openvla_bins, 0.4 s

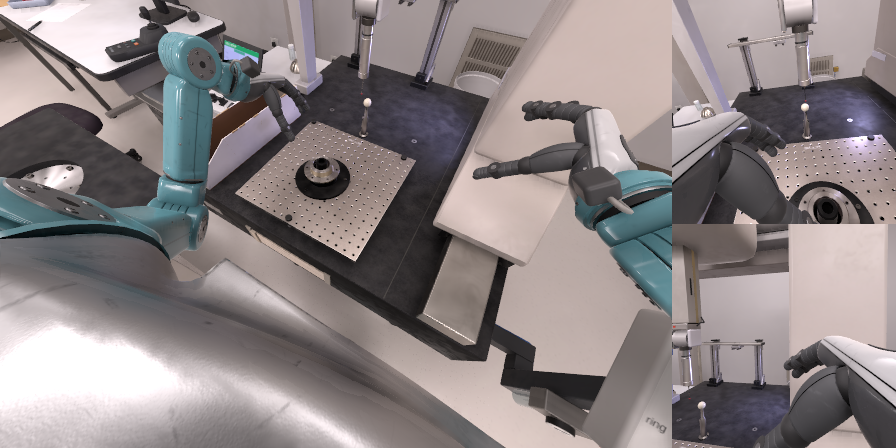R 249 -119 325, -39 -32 86, 62 -78 -1, 96, tips 15 -12 123, 21 106 124, 4 106 125. L -91 -243 524, 51 52 68, -21 85 -49, 92, tips 15 7 124, 21 -100 125, 4 -101 125. Camera 548, 0 -50 -86

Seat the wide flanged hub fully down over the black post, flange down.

done
